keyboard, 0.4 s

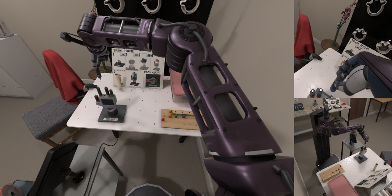R -227 253 449, -33 94 -1, -3 0 100, 10, tips 13 26 104, 20 49 105, 5 50 105, -8 35 48, -18 34 43. Base. Head -14 46. Camera 613, 0 72 70, 100 0 0

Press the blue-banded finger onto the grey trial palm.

> a9 f82 x10
